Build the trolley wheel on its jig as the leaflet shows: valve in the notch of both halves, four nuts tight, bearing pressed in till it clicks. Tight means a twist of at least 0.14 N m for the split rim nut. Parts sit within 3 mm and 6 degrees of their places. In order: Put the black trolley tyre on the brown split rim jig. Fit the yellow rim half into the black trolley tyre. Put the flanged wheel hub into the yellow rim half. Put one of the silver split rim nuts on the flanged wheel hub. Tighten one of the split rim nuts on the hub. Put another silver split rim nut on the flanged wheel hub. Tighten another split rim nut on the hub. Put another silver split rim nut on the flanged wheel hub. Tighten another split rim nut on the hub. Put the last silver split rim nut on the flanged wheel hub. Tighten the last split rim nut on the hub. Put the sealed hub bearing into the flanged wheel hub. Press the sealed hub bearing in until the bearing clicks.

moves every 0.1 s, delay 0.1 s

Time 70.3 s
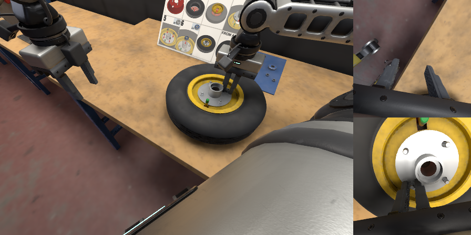C554 R542584341500600500424500565012e607528311 L442567324500600500529500596050e405513262 E468554

R500500500500559500500
R500500500500559500500
R500500500500559500500
R500500500500559500500
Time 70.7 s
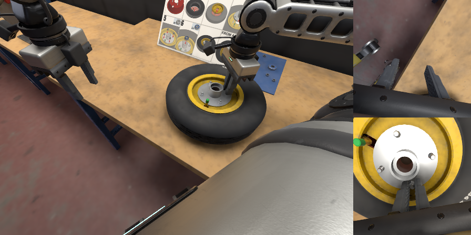C554 R542584341500600500502500600012e607528311 L442567324500600500529500596050e405513262 E468554

R500500500500559500500
R500500500501559500500
R500500500501559500500
R500500500500559500500
